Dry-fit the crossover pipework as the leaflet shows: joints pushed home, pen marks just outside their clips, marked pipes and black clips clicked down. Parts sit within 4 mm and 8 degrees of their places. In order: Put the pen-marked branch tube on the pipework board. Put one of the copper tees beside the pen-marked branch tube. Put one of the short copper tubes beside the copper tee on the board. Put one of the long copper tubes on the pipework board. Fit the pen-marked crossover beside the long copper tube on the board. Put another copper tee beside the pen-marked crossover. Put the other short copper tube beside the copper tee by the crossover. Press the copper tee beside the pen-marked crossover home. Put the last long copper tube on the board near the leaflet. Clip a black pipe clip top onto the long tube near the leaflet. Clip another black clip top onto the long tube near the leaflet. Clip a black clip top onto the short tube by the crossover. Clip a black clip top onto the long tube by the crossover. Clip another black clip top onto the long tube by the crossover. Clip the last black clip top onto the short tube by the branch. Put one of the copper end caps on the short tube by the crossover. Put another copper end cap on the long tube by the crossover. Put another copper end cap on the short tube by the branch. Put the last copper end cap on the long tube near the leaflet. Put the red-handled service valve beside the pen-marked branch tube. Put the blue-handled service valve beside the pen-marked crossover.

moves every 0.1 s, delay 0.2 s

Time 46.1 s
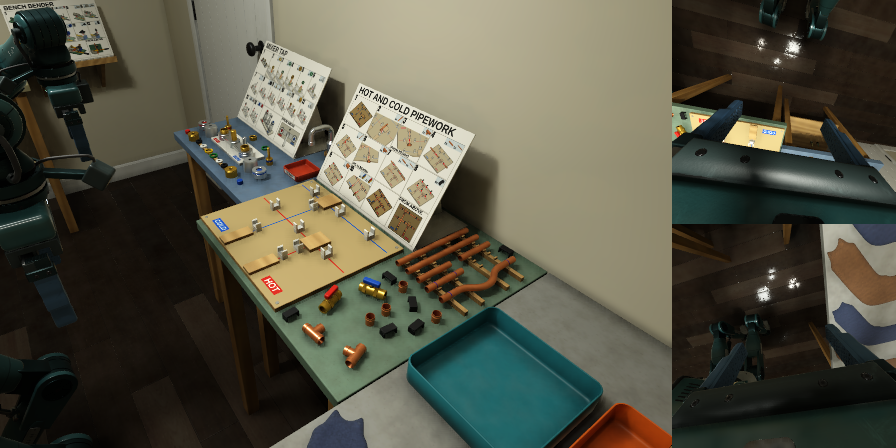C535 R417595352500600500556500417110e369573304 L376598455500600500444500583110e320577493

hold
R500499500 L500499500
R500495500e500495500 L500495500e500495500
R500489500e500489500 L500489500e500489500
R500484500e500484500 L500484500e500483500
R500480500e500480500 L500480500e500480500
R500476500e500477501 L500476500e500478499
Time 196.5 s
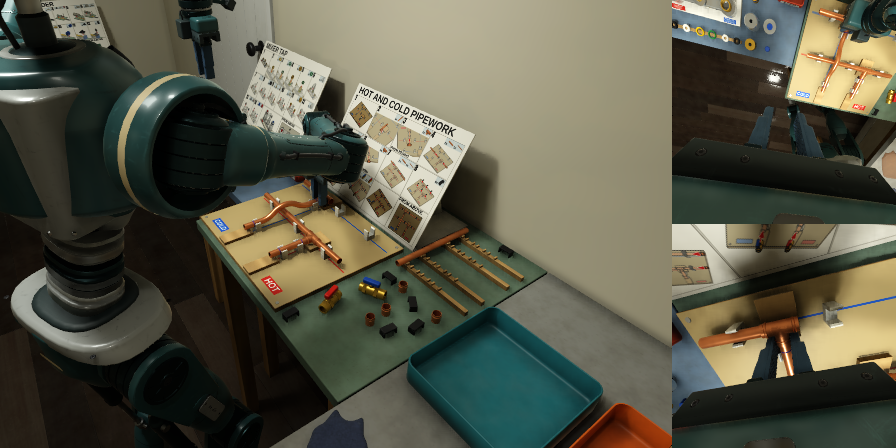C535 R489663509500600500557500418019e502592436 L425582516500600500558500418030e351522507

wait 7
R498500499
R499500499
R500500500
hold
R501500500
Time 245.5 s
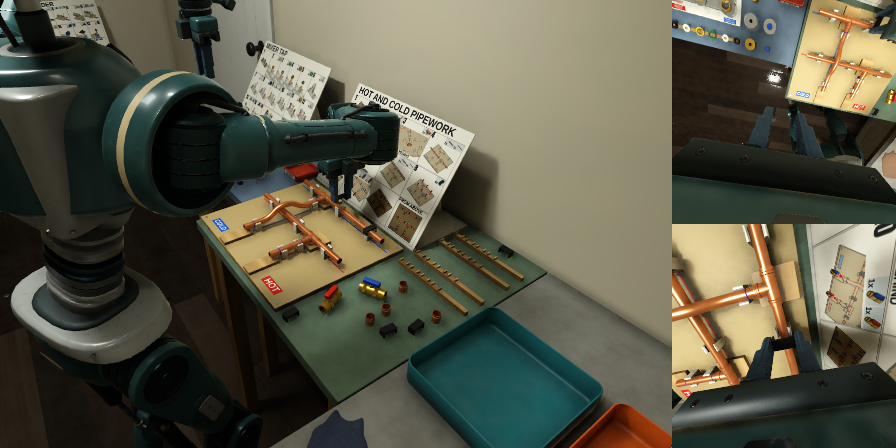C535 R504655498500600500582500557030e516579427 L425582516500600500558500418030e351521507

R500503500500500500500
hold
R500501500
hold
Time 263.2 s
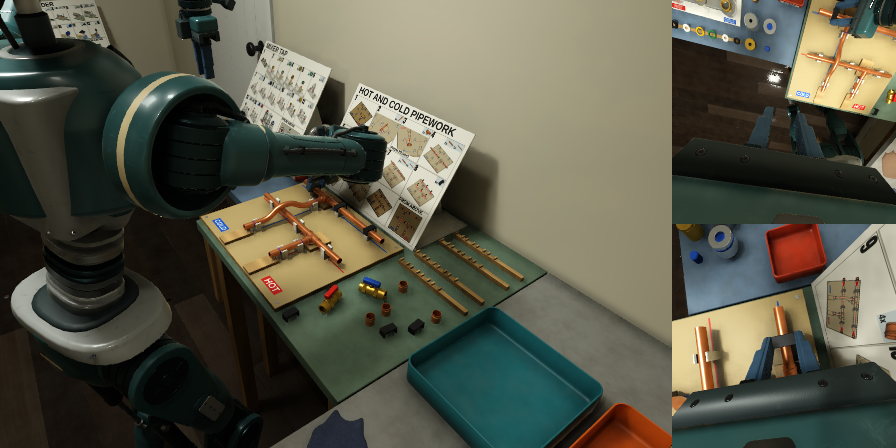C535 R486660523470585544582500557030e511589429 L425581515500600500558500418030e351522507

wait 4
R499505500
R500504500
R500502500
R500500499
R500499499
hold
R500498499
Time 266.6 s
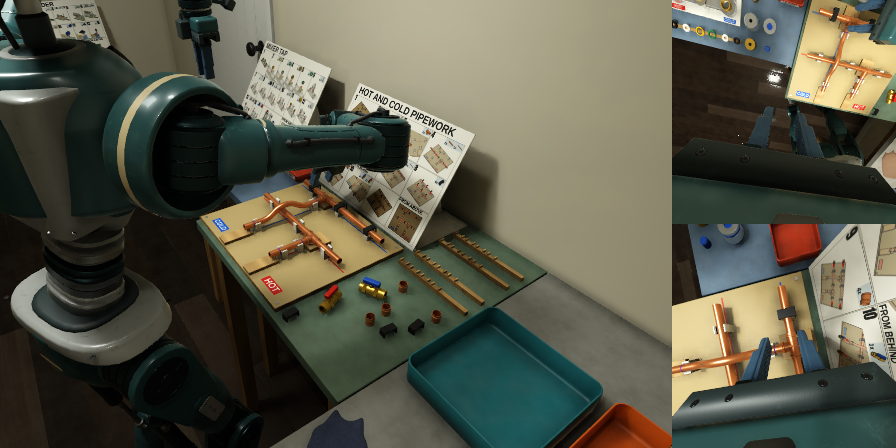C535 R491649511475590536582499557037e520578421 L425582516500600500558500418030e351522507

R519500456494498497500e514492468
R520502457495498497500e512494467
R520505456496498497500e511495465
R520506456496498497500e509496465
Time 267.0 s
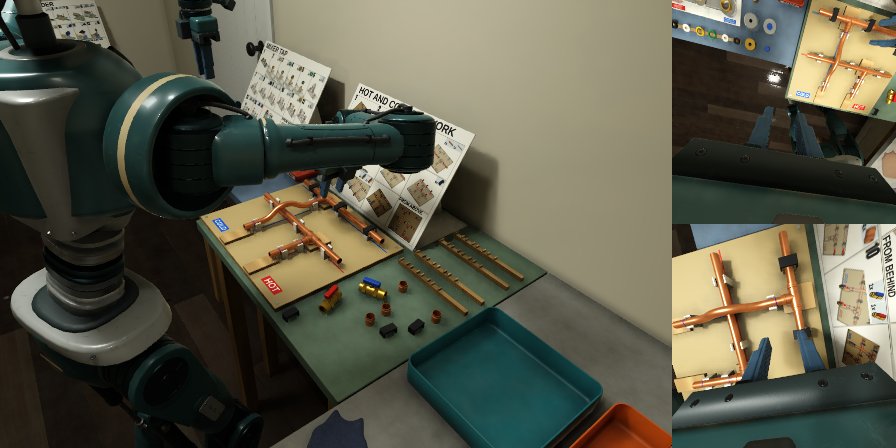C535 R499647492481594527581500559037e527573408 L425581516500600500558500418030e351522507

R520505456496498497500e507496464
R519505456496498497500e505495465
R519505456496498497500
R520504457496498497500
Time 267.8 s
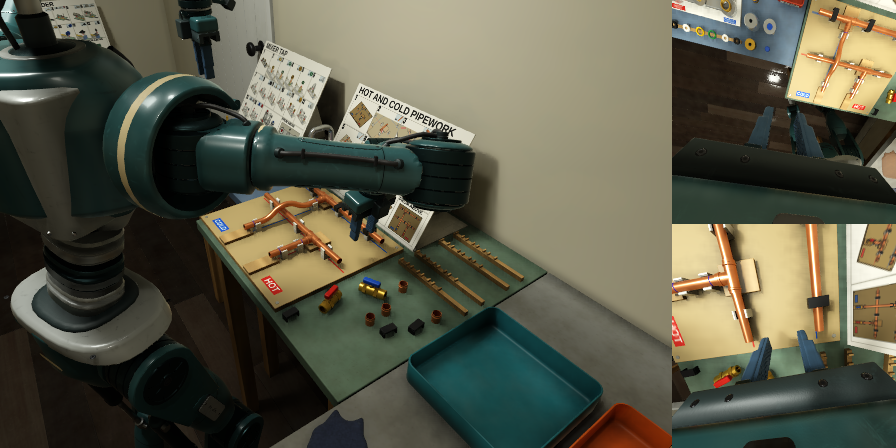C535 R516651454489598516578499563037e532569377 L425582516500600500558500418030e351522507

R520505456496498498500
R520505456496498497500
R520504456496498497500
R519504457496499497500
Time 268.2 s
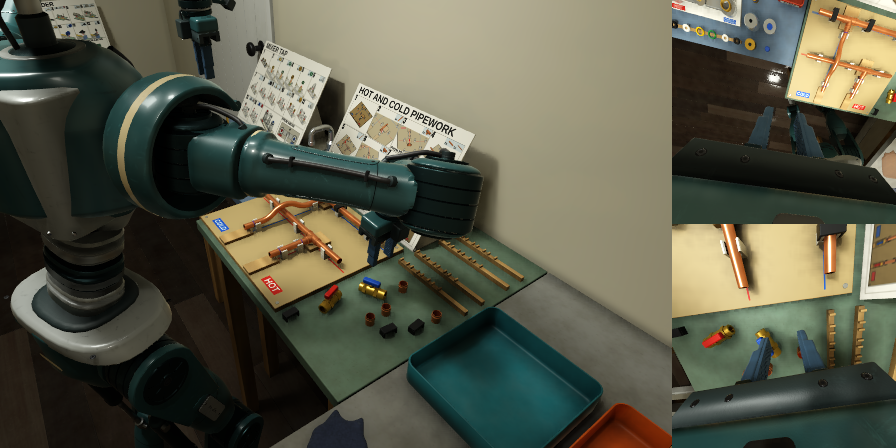C535 R525653435492599510576499565037e530568361 L425582516500600500558500418030e351522507

R519505458496499497500
R518505460496498497500
R516506466497498497500
R513508474497499498500
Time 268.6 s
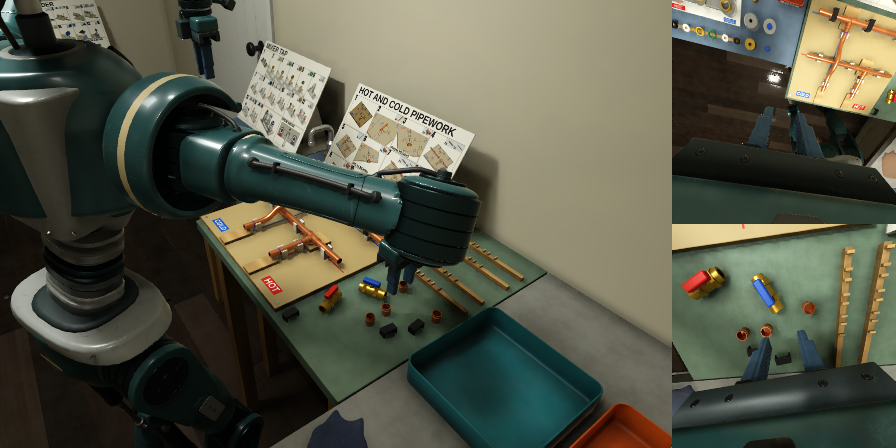C535 R534655416497600504574500567037e525566348 L425582516500600500558500418030e351522507

R509511483
R505512490499500499500
R502511495
R501509499
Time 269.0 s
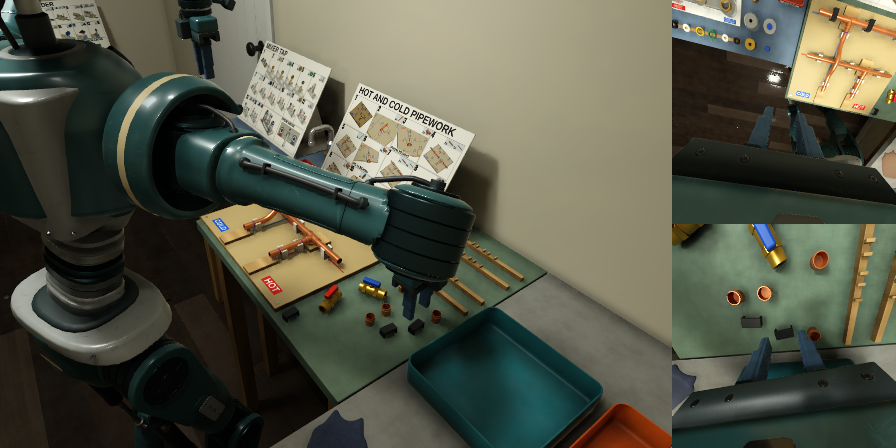C535 R539659404499600501573500568037e522565342 L425582516500600500558500418030e351522507

R500507500
R500505500
hold
hold
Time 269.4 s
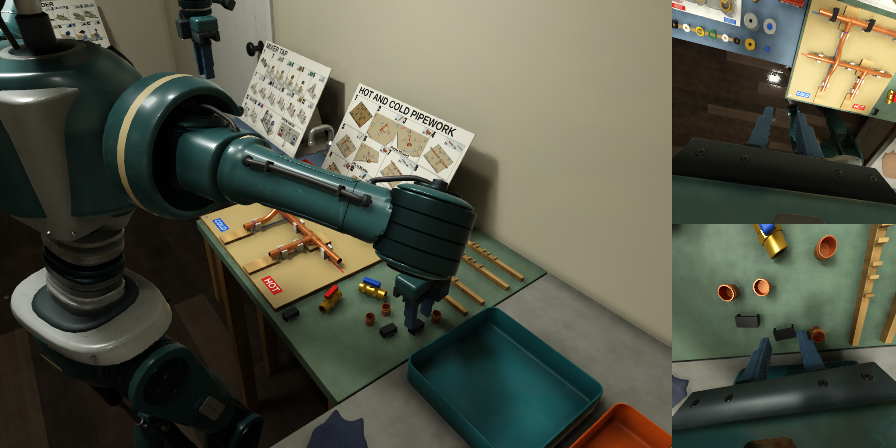C535 R540663403500600500573500568037e522566343 L425582516500600500558500418030e351522507

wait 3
R500501501
R500502501
R500504500
R500505500500499500500
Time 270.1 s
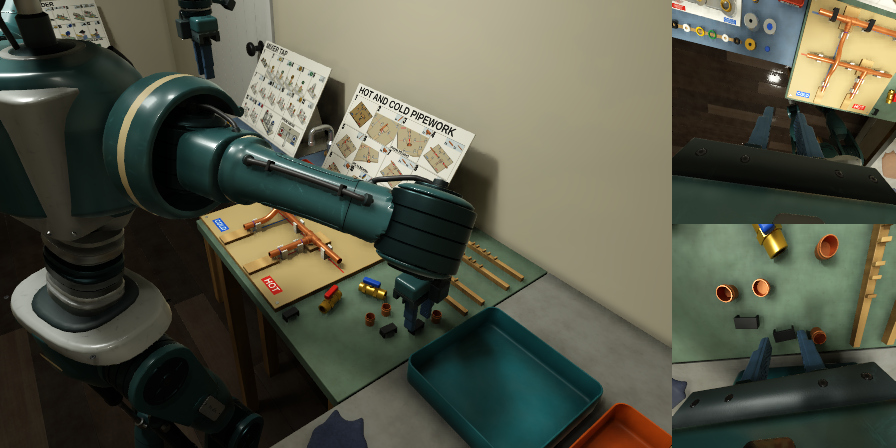C535 R540663403500600500573500568037e523566344 L425582516500600500558500418030e351522507

R500506501
R500507501
R500507501
R500506501
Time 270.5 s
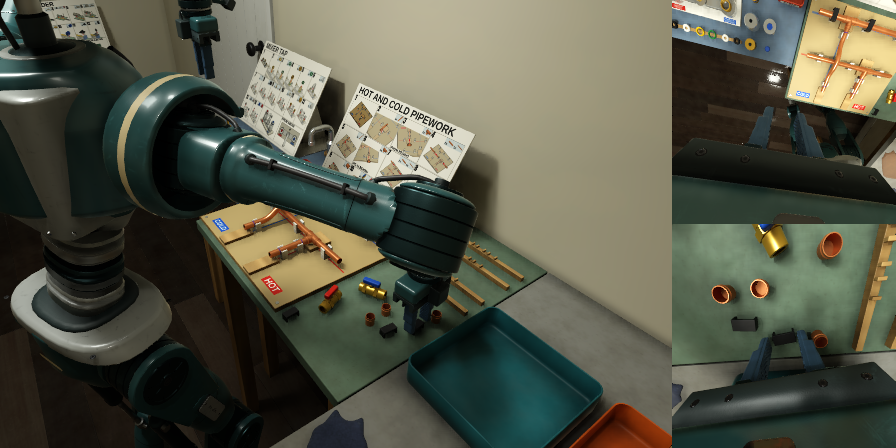C535 R540666403500600500573500569037e523567345 L425582516500600500558500418030e351522507

R500504500
R500502500
hold
hold
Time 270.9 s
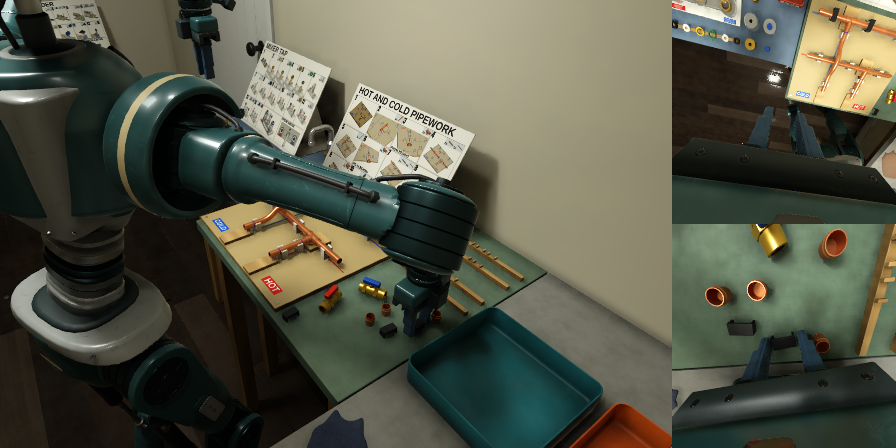C535 R540668403500600500573500569037e524567346 L425582516500600500558500418030e351522507

R499500500500500500463
hold
R500500500
hold
hold
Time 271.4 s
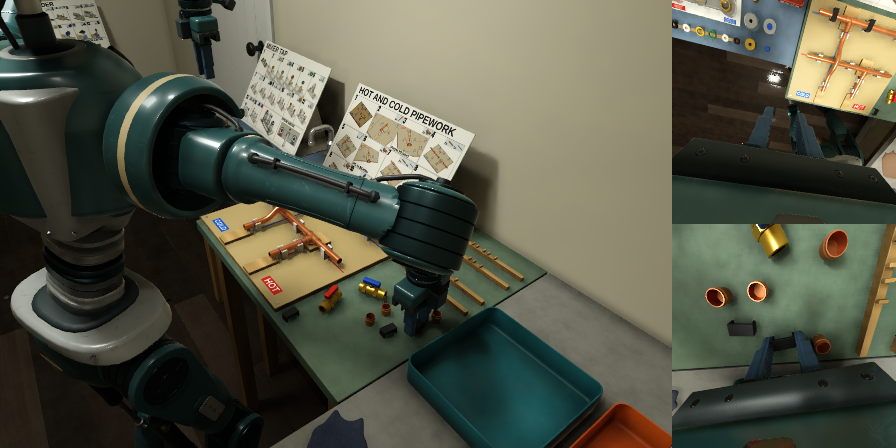C535 R540668404500600500573500569031e524567347 L425582516500600500558500418030e351522507

hold
R500499500
R500497500
R500494500
R500491500
R498487502
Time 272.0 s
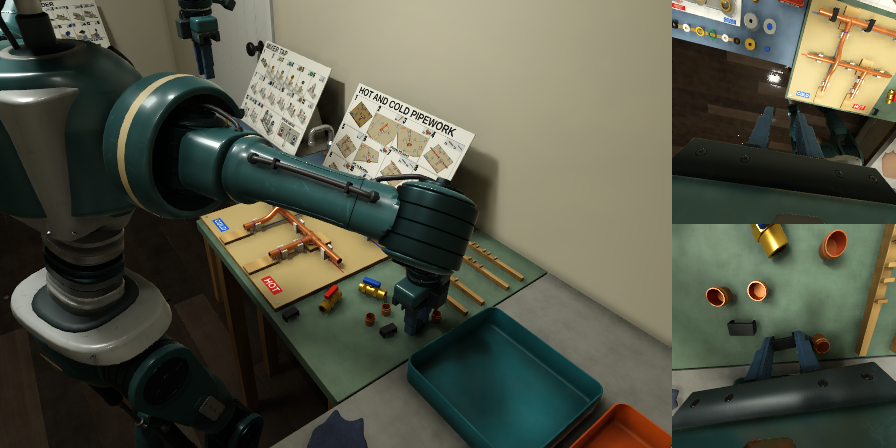C535 R540668404500600500573500569030e524567346 L425582516500600500558500418030e351522507

R496483505
R493479509
R491476513500501500500
R486476519500502500500
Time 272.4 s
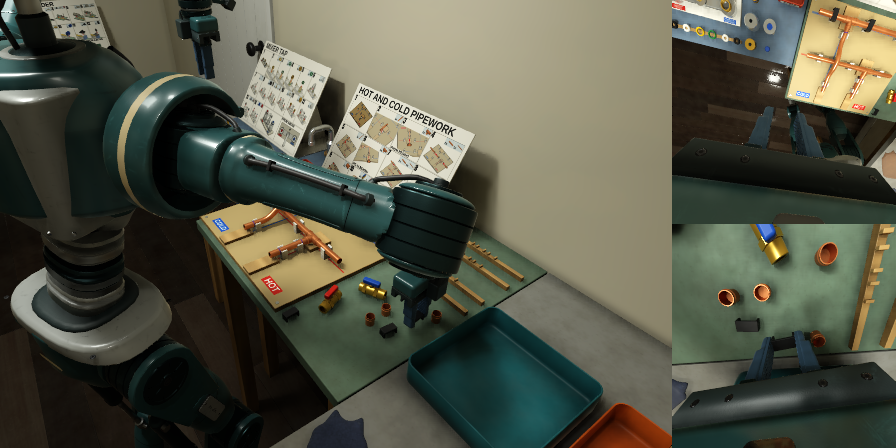C535 R539662405500600500573500569030e523566344 L425582516500600500558500418030e351522507

R481477525500502500500
R477482531499502501500
R474488535499502501500e514501527
R471493538500502500500e515500534
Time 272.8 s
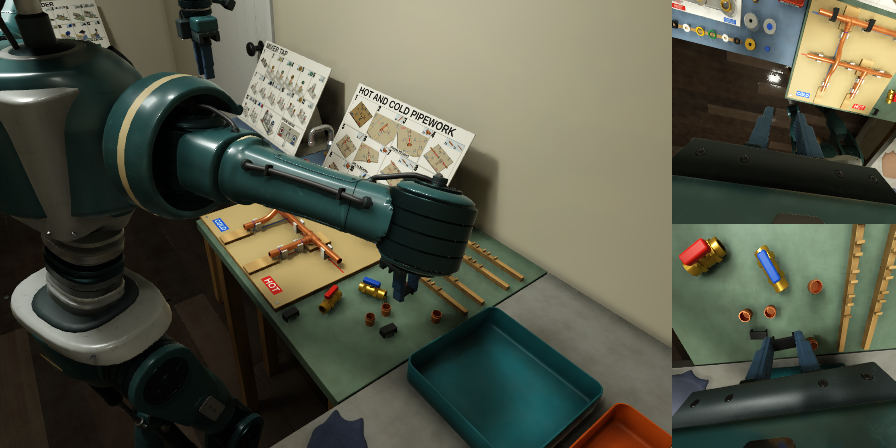C535 R533652413501600500574499567030e523566345 L425582516500600500558500418030e351522507

R469496540e515501540
R469498541500501500500
R469498541500502500500
R467498542501502501500
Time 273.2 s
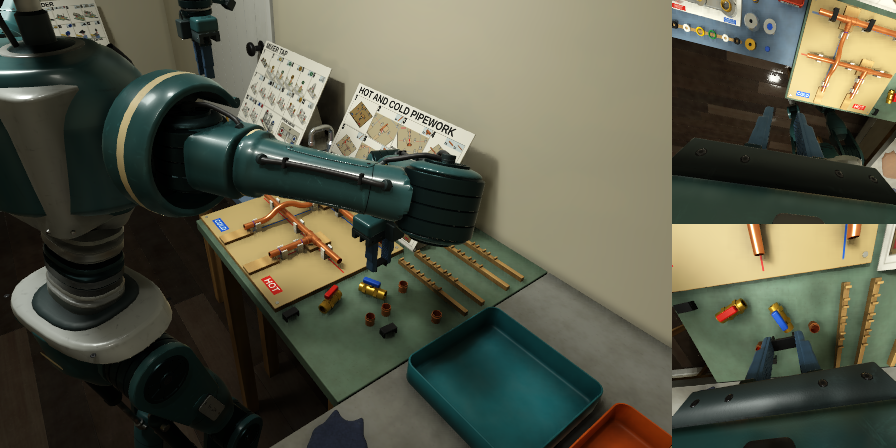C535 R521648429500600500576500565030e529566360 L425582516500600500558500418030e351522507

R467498542501502501500
R468498542
R469498542500501500500
R469498540500502500500e493501550
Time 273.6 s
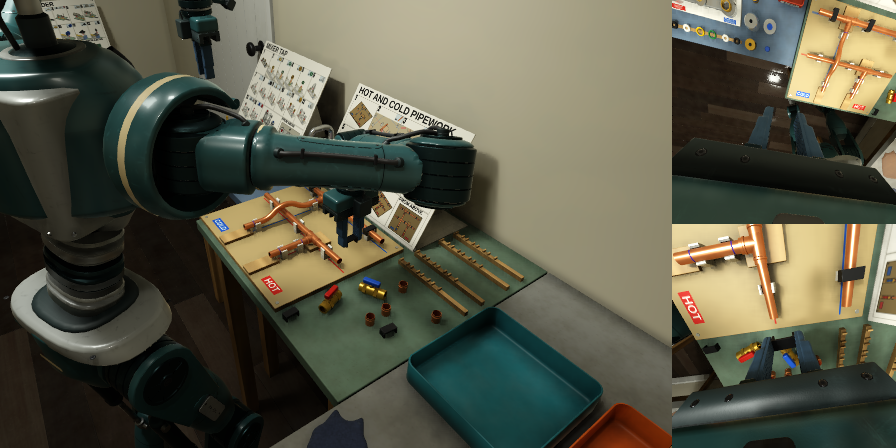C535 R506647447500600500578500563030e533568381 L425581516500600500558500418030e351522507

R468498540e489501550
R468498542501502500500e485503549
R469498543e481504548
R469499542500501500500
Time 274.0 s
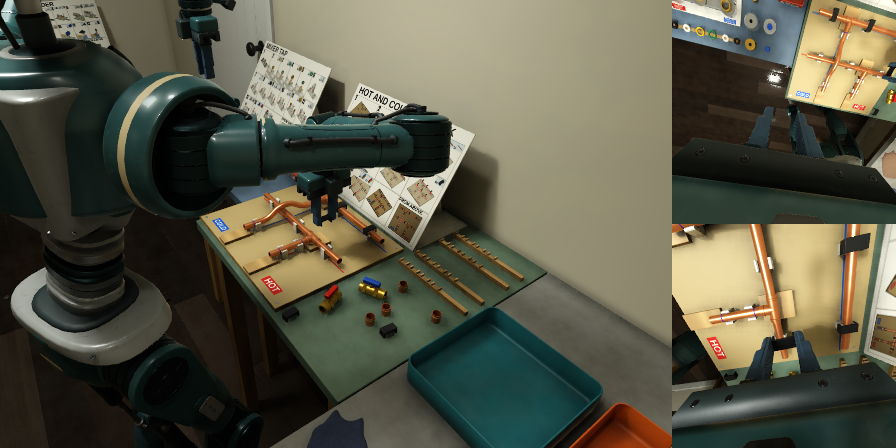C535 R492646465500600499579500561030e529570403 L425582516500600500558500418030e351522507

R468499541500502500500
R468499541
R469501540501501500500
R471505537501501500500
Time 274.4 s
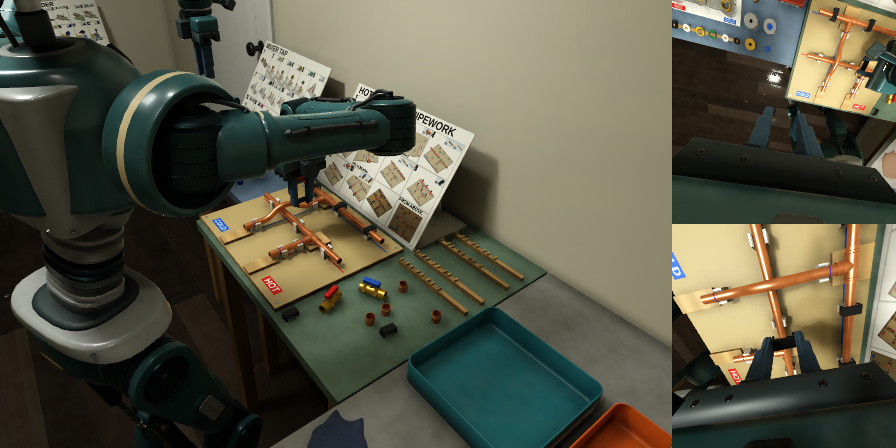C535 R479646483500600499581500559030e520572424 L425582516500600500558500418030e351521507

R474508533e470505530
R479512527
R485515521
R490516513
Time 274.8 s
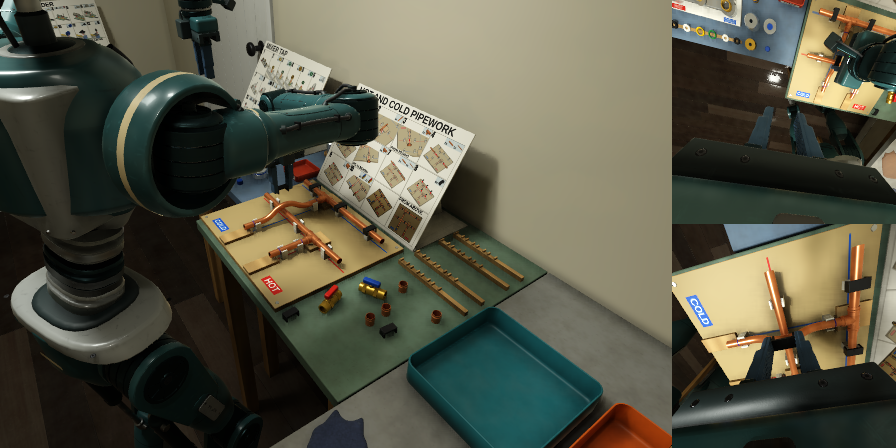C535 R465648499500600499582500558030e506575439 L425582516500600500558500418030e351522507

R494515508
R498512504
R499509500
R500506499
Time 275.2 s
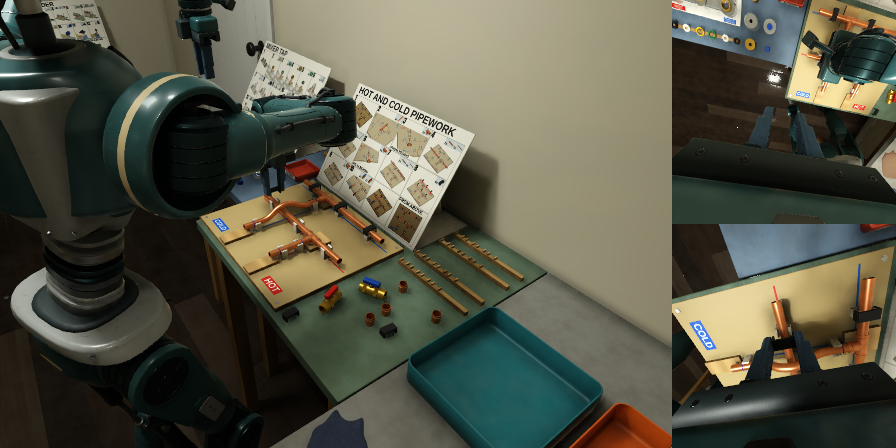C535 R460654506500600500582500558030e498579444 L425582516500600500558500418030e351522507

R500504500
R501502500500501500500
hold
R500500500
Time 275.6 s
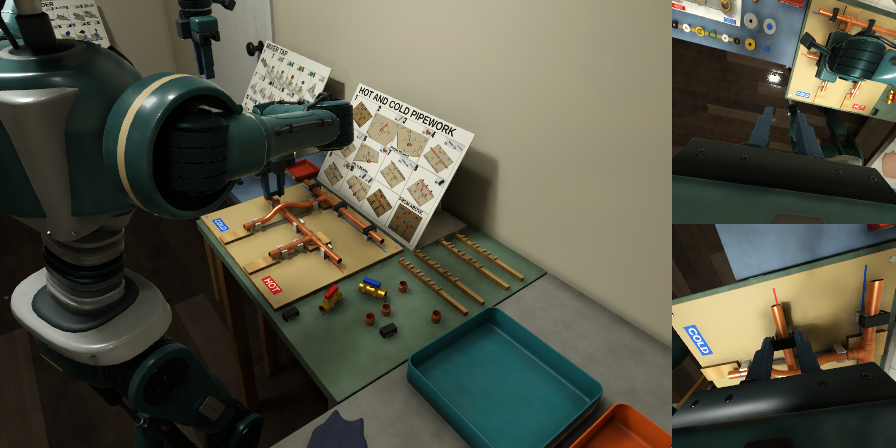C535 R460657506500600500582500558030e497581444 L425582516500600500558500418030e351522507

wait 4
R500501499
R500502499
R500502499
R500503499
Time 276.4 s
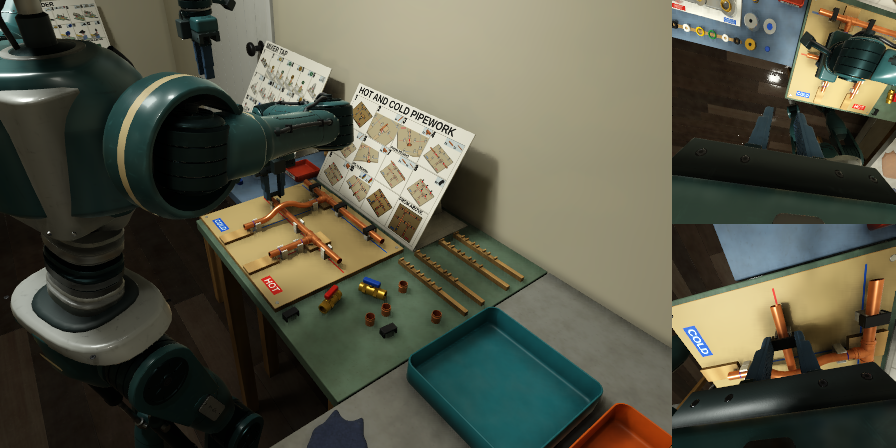C535 R460657506500600500582500557030e497581444 L425582516500600500558500418030e351522507

R500503499
R501504500
R500505500
R500505500
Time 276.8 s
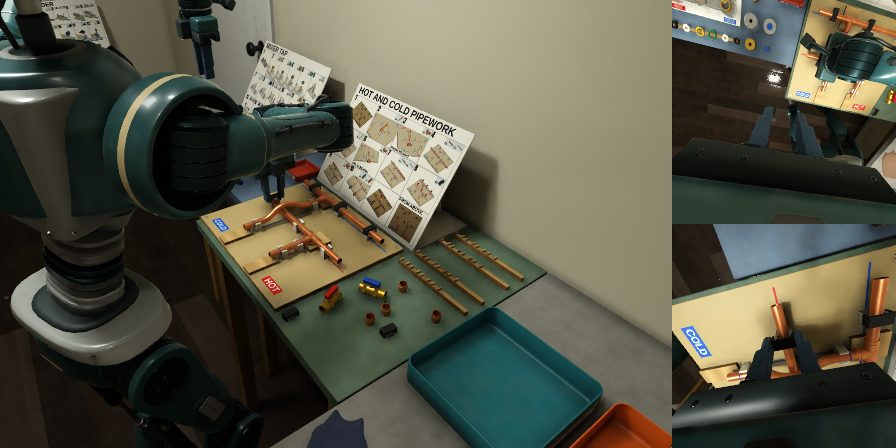C535 R460658505500600500582500557030e497582444 L425582516500600500558500418030e351522507

R500504500
R500504500
R500503501
R500504501
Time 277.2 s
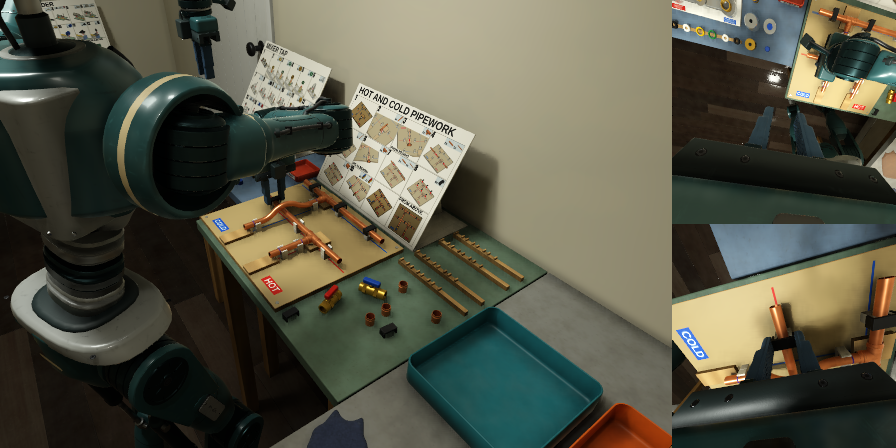C535 R460661505500600500582500557030e497583444 L425582516500600500558500418030e351522507

R500504500
R500505500
hold
hold
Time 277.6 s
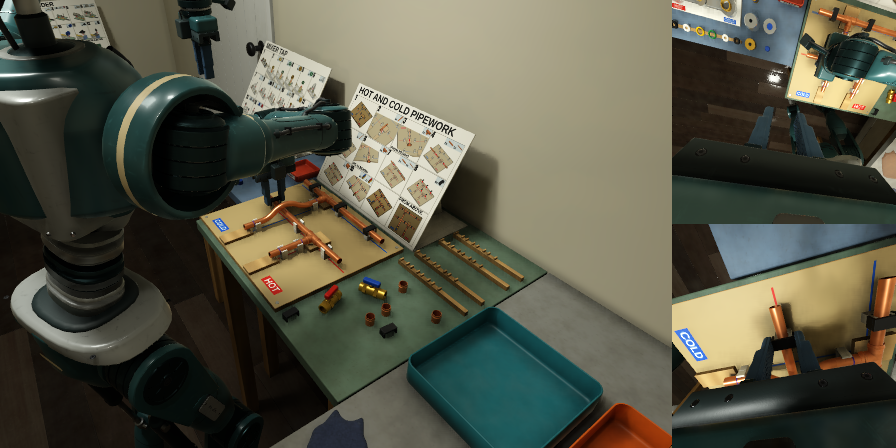C535 R460661505500600500582500557030e497583444 L425581515500600500558500418030e351522507

hold
hold
hold
hold
hold
R500504500
R500503500
R500502500
R500500500
R500499500
R500498500
R500497500
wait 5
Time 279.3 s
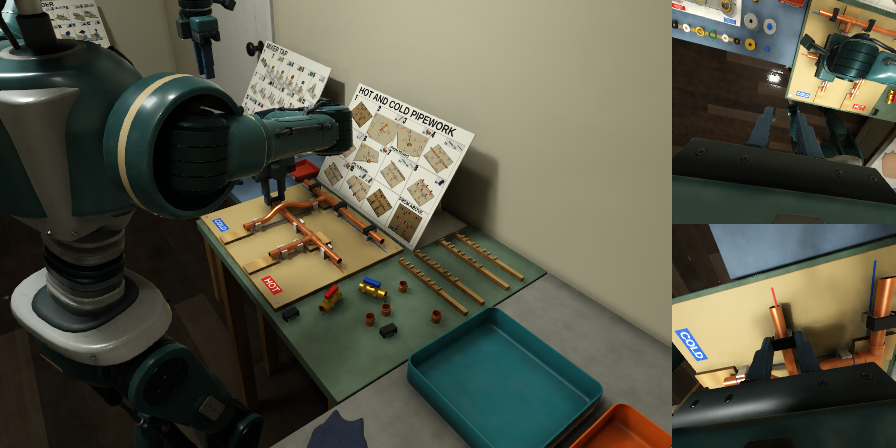C535 R460661505500600500582500557030e497583444 L425582516500600500558500418030e351522507

hold
R500501500
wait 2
R500500500
R500499500
R500497500
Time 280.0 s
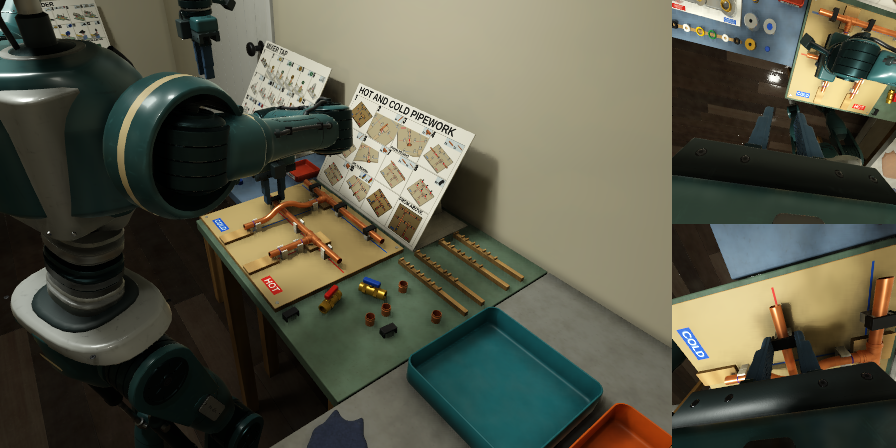C535 R460660505500600500582500557030e497583444 L425582516500600500558500418030e351522507

R500496500
R500495500
R500496500
R500497500
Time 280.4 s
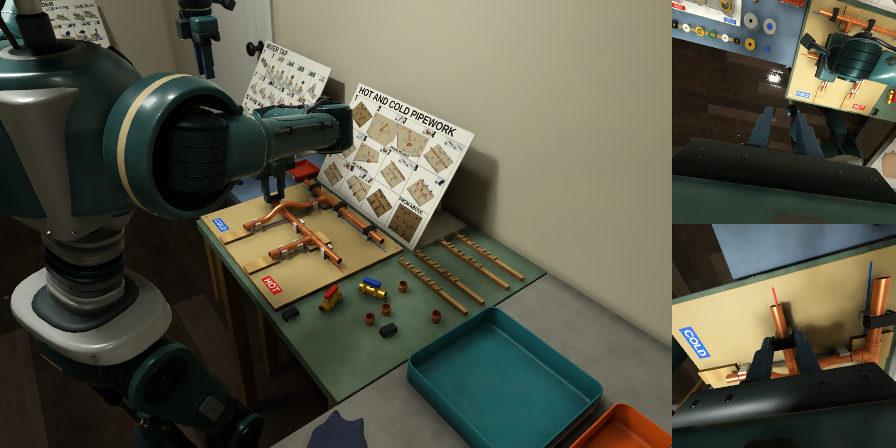C535 R460659505500600500582500557030e497582444 L425582516500600500558500418030e351522507

R500498500
hold
hold
hold
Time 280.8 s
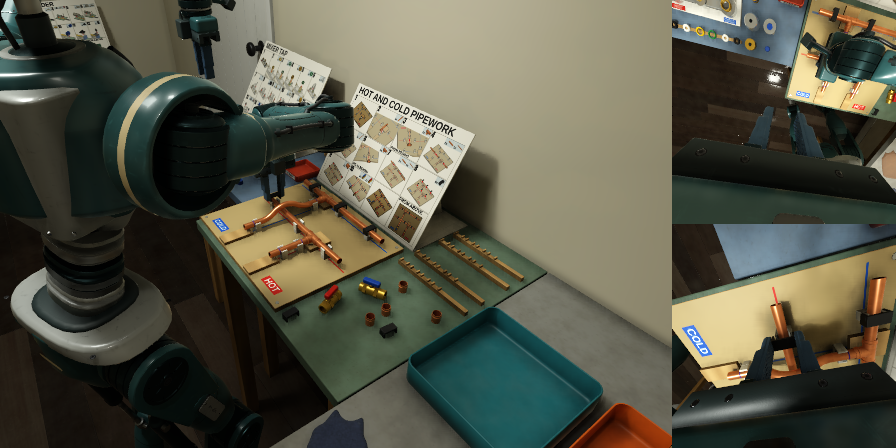C535 R460658505500600500582500557030e498581444 L425582516500600500558500418030e351522507

hold
R500501500
R500503500
R500504500
R500504500
R500504500
R500504500
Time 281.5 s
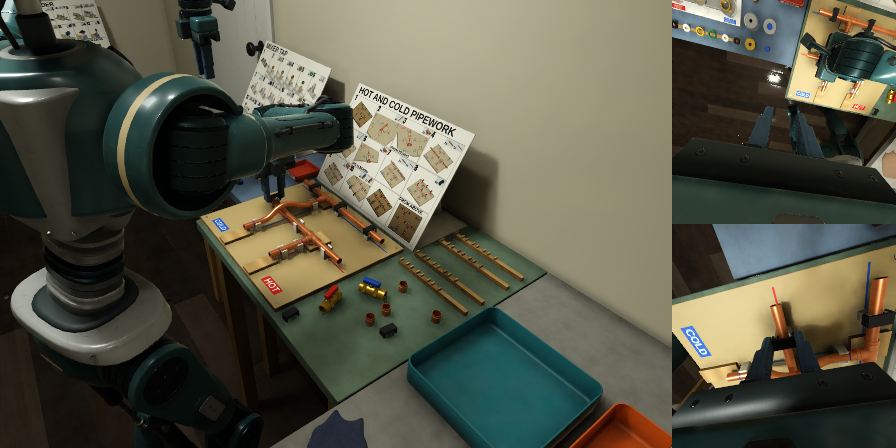C535 R460659505500600500582500557030e497582444 L425582516500600500558500418030e351522507

R500504500e498499501
R500504500e498499501
R500504500e499500501
R500504500
